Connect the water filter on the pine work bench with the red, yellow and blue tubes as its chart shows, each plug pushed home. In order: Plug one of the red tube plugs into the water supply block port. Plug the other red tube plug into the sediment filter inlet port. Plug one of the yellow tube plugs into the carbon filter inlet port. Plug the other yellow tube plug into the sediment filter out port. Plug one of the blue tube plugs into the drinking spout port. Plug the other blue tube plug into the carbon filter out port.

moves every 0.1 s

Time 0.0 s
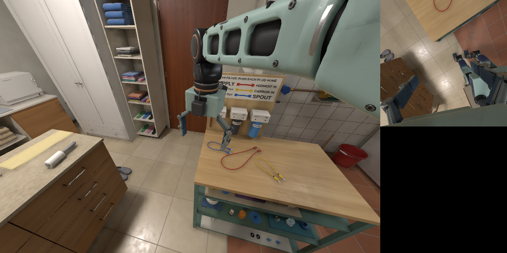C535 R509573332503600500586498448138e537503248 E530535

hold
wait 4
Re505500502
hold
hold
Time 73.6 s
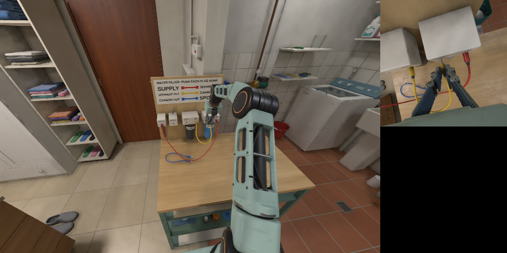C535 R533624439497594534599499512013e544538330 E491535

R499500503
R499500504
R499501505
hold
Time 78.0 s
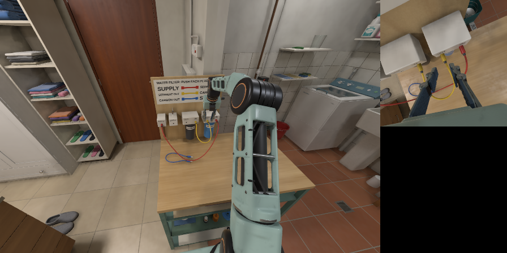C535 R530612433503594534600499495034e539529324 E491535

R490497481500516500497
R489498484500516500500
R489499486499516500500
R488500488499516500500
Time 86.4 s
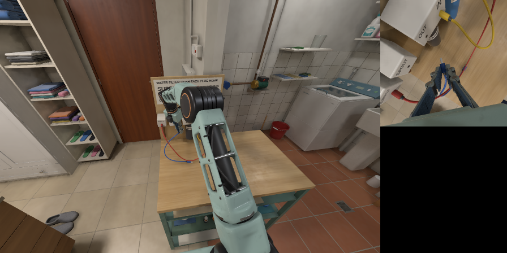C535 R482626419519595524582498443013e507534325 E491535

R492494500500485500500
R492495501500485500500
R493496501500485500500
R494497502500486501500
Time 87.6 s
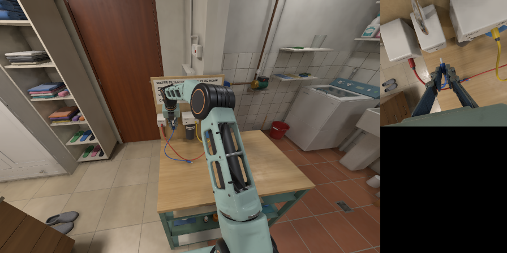C535 R472622423500595531600498507013e514533327 E491535

R496500513500492501500
R498500509
hold
hold
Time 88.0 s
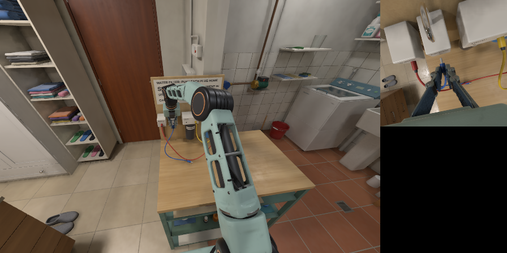C535 R471622426498595531599499512013e514536330 E491535

hold
hold
hold
hold
hold
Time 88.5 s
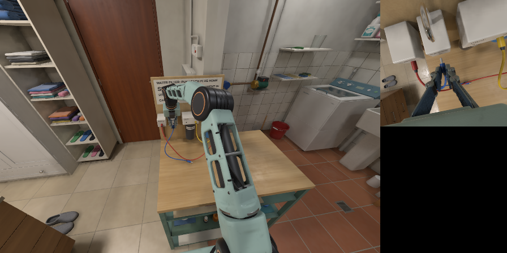C535 R471622426498595531599499512013e514536330 E491535

R501500502500500499500
R502500504
R501499505
R500499504500499500500
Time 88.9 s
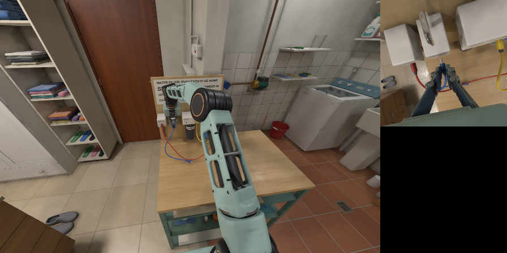C535 R471622428498595531599498512013e514537330 E491535

R500499503
R500499503
R500500502
R499501501
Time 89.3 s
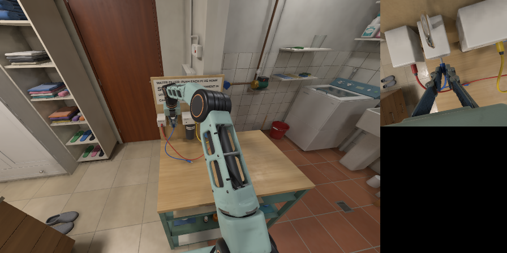C535 R471622429498595531599498512013e514538331 E491535

R499500502
R499499503
R500500503
R500500503
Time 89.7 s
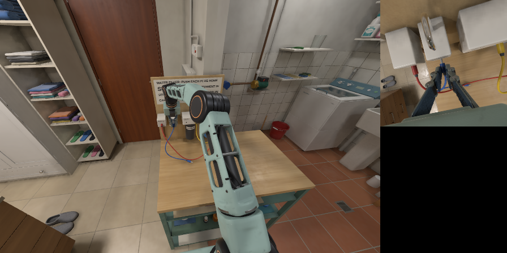C535 R471622430498595531599498512013e513540332 E491535

R500500504
R499500504
R499500504
hold
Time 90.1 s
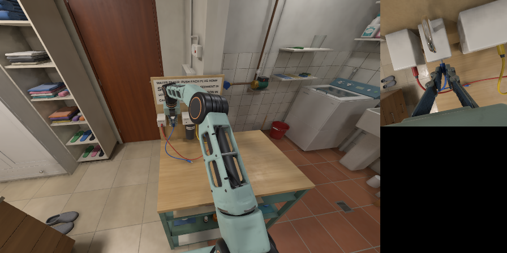C535 R471622431498595531599498512013e513541333 E491535

hold
hold
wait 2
R500500502
R500500503
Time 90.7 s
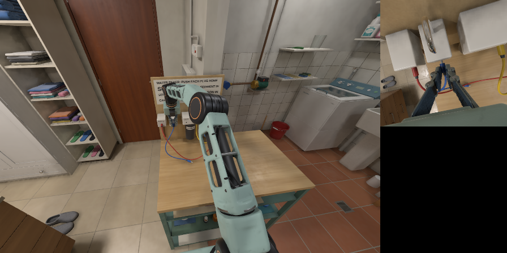C535 R471622431498595531599498512013e513541333 E491535

R500500504
R500500504
R500500505
R500500505
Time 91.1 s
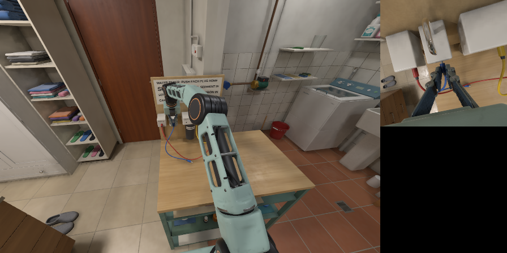C535 R471622432498595530599498513013e512543334 E491535

R500500506
R499500507
R499500507
R499500508
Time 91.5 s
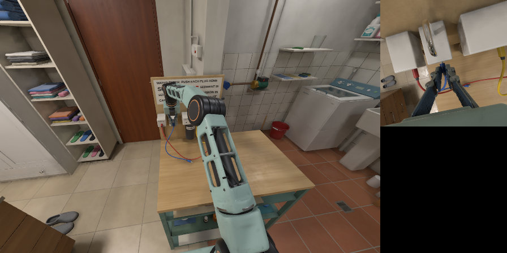C535 R471622433499596530599498512013e512544335 E491535

R499500509
R499500510
hold
hold
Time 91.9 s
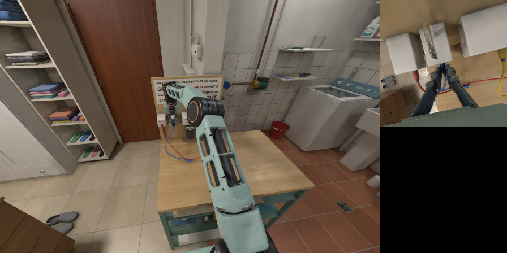C535 R471622434499596529599498512013e511545336 E491535

hold
hold
hold
hold
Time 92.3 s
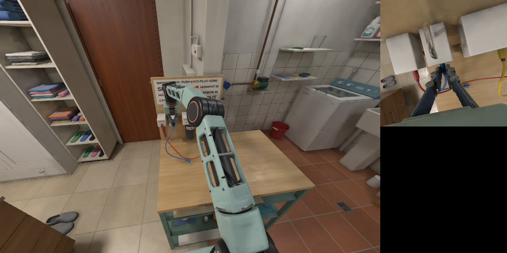C535 R471622434499596529599498512013e511545336 E491535

hold
R500500504
R501500501
R501500498
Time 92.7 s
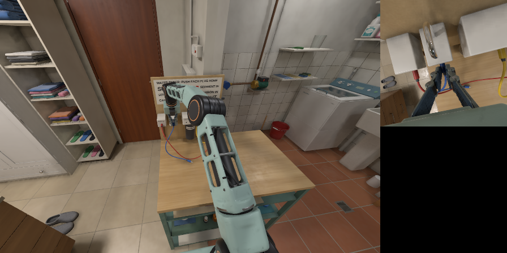C535 R471622433498595531599498513013e512544335 E491535

R501500496
hold
R501499496
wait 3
R501499498499501500519
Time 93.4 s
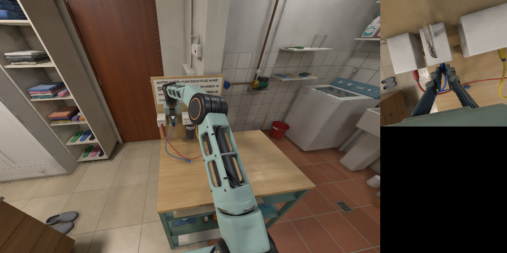C535 R471622433498595532599498512013e513542333 E491535

R501498499
R501494499
R500489497
R500480493
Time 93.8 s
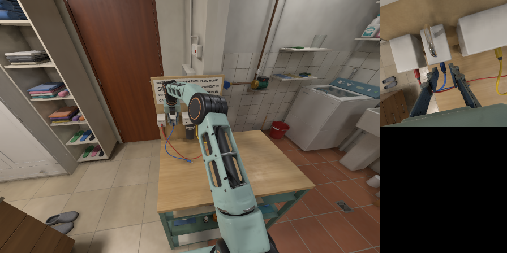C535 R471618432498595531599498512033e512542333 E491535

R500475489
R501483492
hold
R500501501
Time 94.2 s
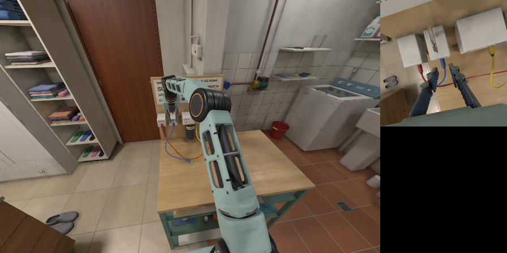C535 R471612429498595531599498512033e513537330 E491535

hold
R500500499
R503500495500503500500e504496498
R506499491500508500500
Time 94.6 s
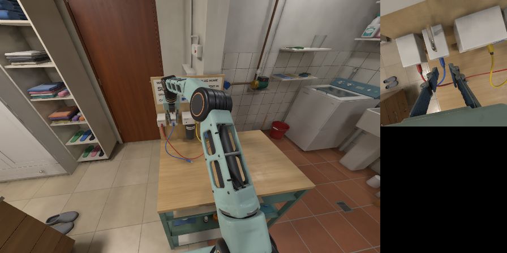C535 R472612428499595531600498508033e514537330 E491535

R508498487500512500500
R509498484499514500500
R510499482499516500500
R511500484499516500500
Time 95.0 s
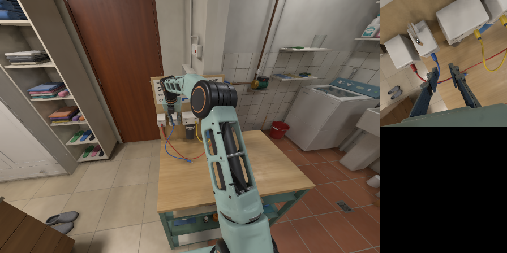C535 R476612421506595530599498486033e514530325 E491535

R510500486499516500500
R509500488499516500503
R509501490499516500503
R508501492499516500503
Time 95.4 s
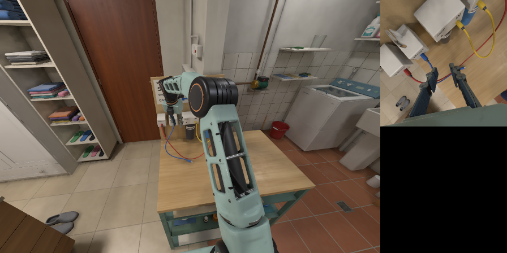C535 R480612417512596527593499463036e513527321 E491535

R509502492499516500496
R509503493499516500494
R508504493499516500500
R508505494500516500500
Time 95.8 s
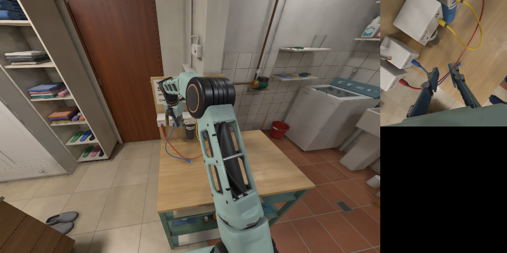C535 R484613414518596522581498441030e511527320 E491535

R507505494500516500500
R508505494499516500500
R508506494499516501500
R508507494500516501500
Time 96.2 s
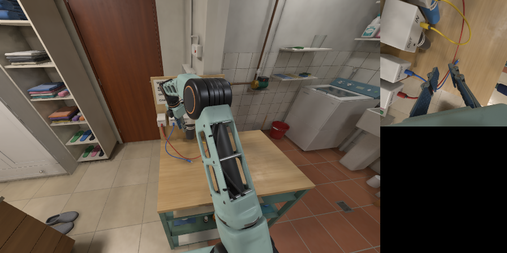C535 R487616411522596517564499423030e509527320 E491535

R506507495500516500500
R506507495499516500500
R506508496499516500500
R507507496500516500503
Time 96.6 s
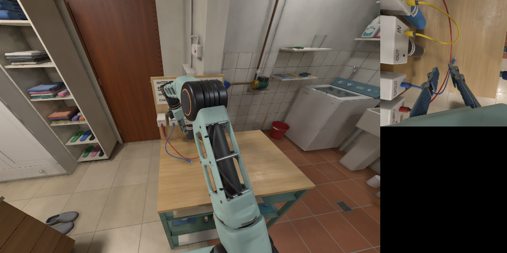C535 R490619409525596511544498410030e507529321 E491535

R505508495500515501503
R504509495500515501500
R504510496499516500496
R504511497499516500495e500507508
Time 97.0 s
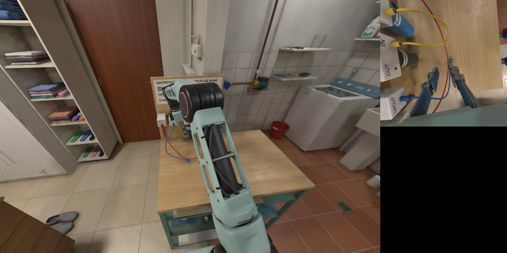C535 R492623407526597504521498402028e506531323 E491535

R504514497500516500500
R504516497500516501500
R502520497500516501500
R503522497500516500500
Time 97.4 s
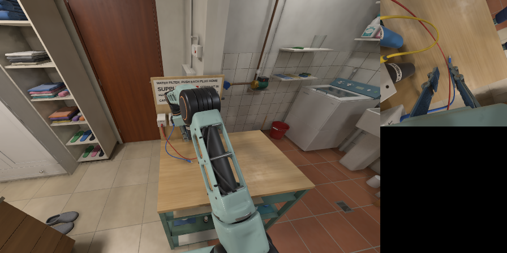C535 R494631406525597498497498400028e505535326 E491535

R503523496500515501500
R503523496500515501500
R502518497501512500500
R500513498501508500500
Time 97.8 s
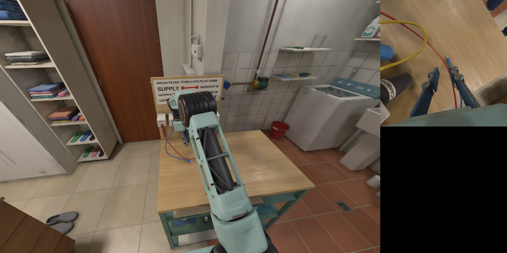C535 R495640405524597493477499403028e504539329 E491535

R500506499500504500500
hold
hold
hold
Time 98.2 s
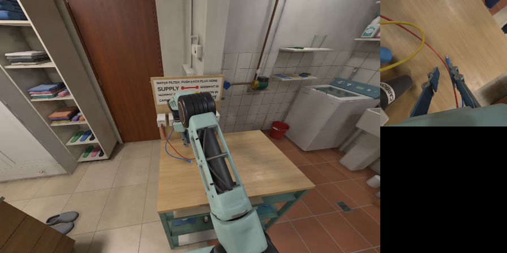C535 R495641405524597492475498403028e504540329 E491535

R502506497501500502500
R504513494501501504503
R506520491501501506503
R507525489501500507496
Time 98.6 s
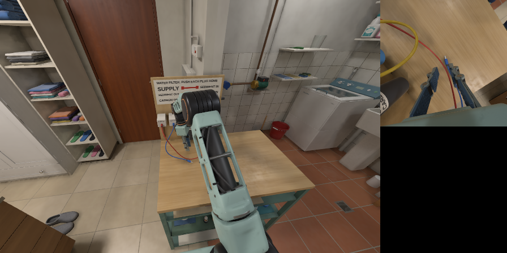C535 R497648402517598494474498403029e506538329 E491535

R507528490502500507500
R507528493502500507500
R507528495501501506500
R508528497
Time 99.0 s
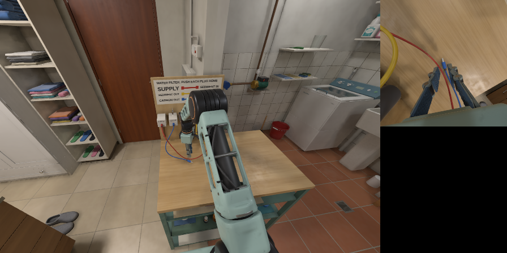C535 R500660399508600495473498404025e511537330 E491535

R508530497500500502500
R507530498501500502503
R506524498501500502503
R504516499500500501496e507508506
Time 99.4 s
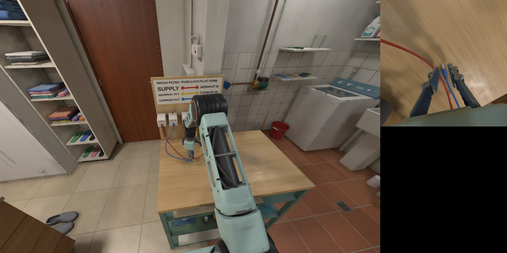C535 R503671398506600496474498404028e513542334 E491535

R501508500
hold
hold
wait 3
R500501500
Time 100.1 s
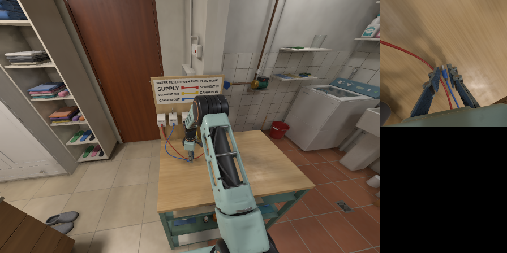C535 R503672398506600496474497404024e514543335 E491535

R501504500
R501505500
R501505501
R501505501501499500500
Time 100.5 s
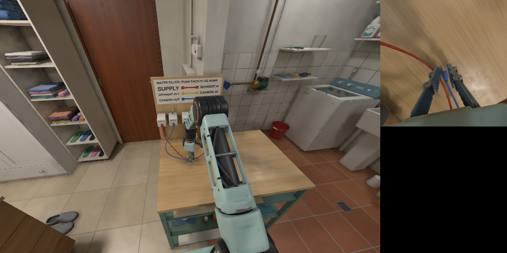C535 R503674398506600496474498404024e514544335 E491535

R501506500
R501506499500500500500
R500506500
R499506501
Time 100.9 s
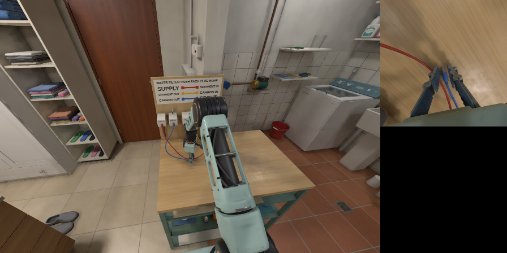C535 R503677398506600496474498403024e514545336 E491535

R498505501
R497503501
R496501501
R495501501
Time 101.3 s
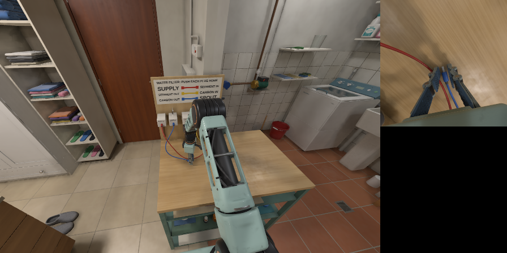C535 R502678399506600496474498403024e513547337 E491535

R495500501
R495500501
R494500502
R494500502
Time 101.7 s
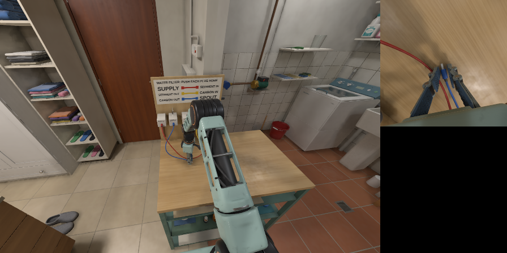C535 R500678399506600496474498403024e512547337 E491535

R495500502
R495500501
R495500501
R495500501
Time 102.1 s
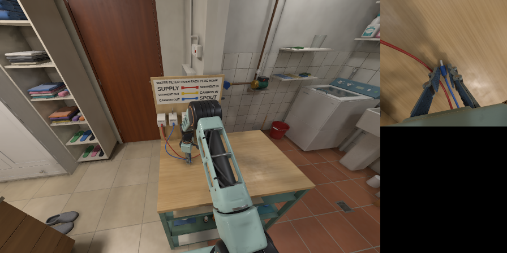C535 R497678400506600496474498403024e511548337 E491535

hold
hold
hold
hold
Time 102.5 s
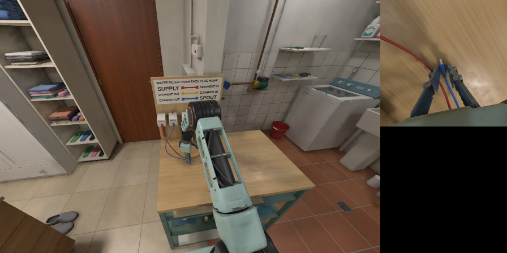C535 R497678400506600496474498403024e510548337 E491535

hold
R500500501500500500493
R499500501500500500476
hold
hold
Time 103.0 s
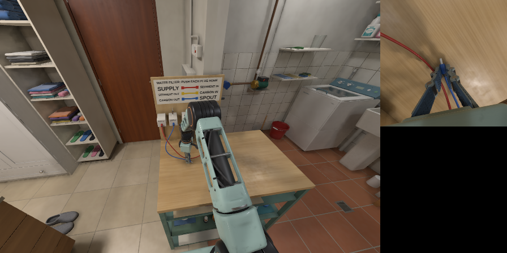C535 R497678400506600496474498403014e510549337 E491535

hold
hold
hold
R500492499500499500500
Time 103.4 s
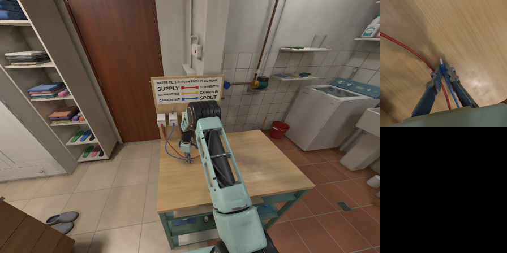C535 R497678400506600496474498403013e510549337 E491535

R499484498500498499500
R499476496499497498500
R499474495499496498500
R499472497499496498500
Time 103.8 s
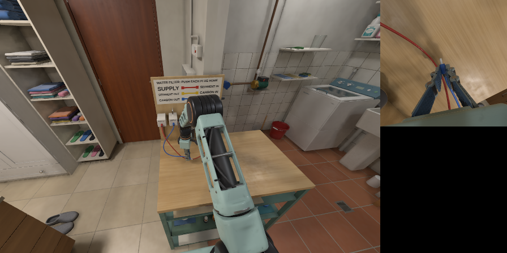C535 R496668398508600496479498402013e510543333 E491535

R500473498499495497500
R499474500499491497500
R497474501500487497500
R497473501500485497500
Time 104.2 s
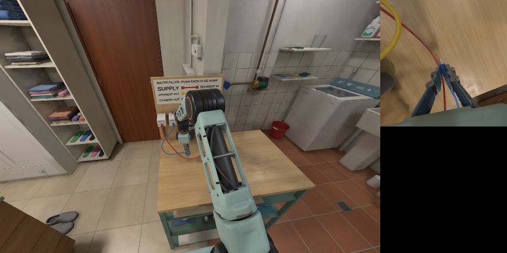C535 R495656398513599498494499400013e509537329 E491535

R499474500500485497500
R499476501500486498500
R499477501500486498500
R499479501500486497500e505491493
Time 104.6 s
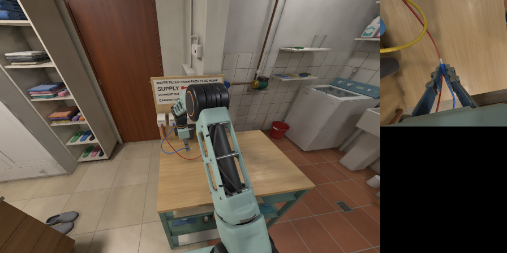C535 R495645399517599501516499401013e510531324 E491535

R498481500500485497500
R499482500500485497500
R499484501500486497500
R499486501501486498500
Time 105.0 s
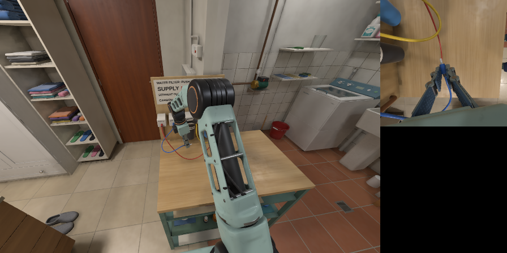C535 R494638399520598506538498407013e511528321 E491535

R500488502501485499500
R500488502501485499500
R501489504501486498500
R500490505502486498500
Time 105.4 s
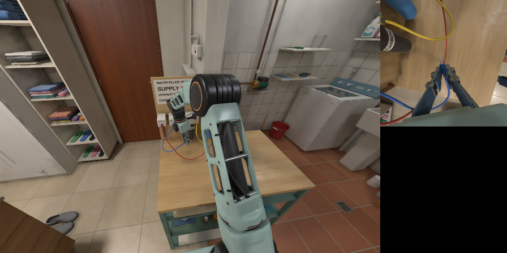C535 R494633400520597512557498418013e513525318 E491535

R500490505502485499500
R501490505501485499500
R501491507501486499500
R500493508501486499500
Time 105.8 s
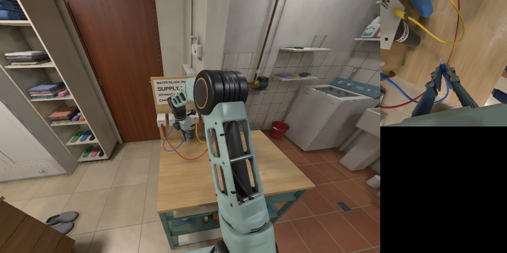C535 R494629403518597519574499433013e515522316 E491535

R500493508502485499500
R501493509502485499500
R501493509502485499500
R501494509501486498500
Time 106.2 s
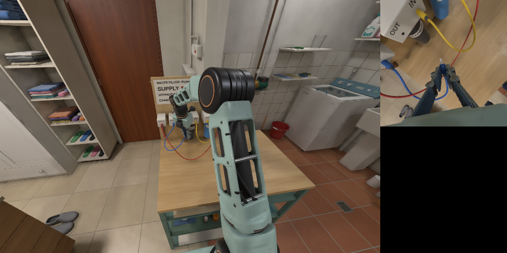C535 R495626406515596525587499451013e518521315 E491535

R501495510501486498500
R500497510502486499500
R501498510501485500500
R501497511501485500500
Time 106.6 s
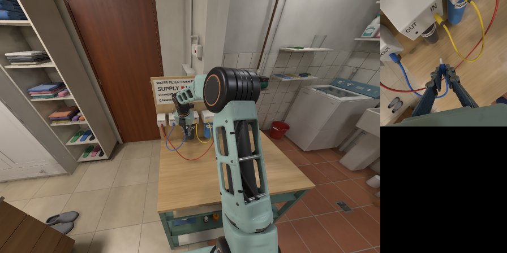C535 R495624411511595529596498472013e521521316 E491535

R500497513501486500500
R499498514501485500500
R500499516501485500500
R500499517501485501500
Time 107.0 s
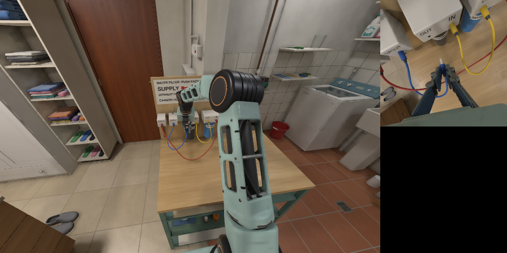C535 R495624417504595532600498494013e525524319 E491535

R500499519501486501500
R499500521500489500500
R498502524500492500500
R498502521501495500500
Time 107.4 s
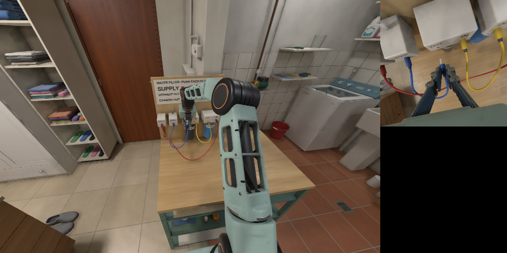C535 R495624426499595532600498509013e528530326 E491535

R499501516501496500500
R499500508
hold
hold
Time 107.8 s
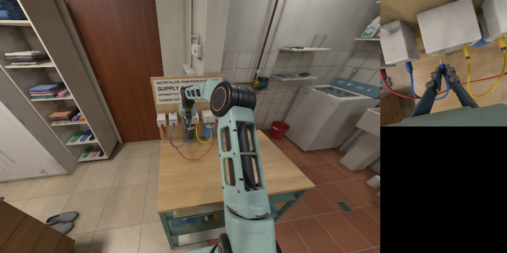C535 R494624429498594533599498512013e528533329 E491535

hold
hold
R500500501
R501499503
R501499505499500500500
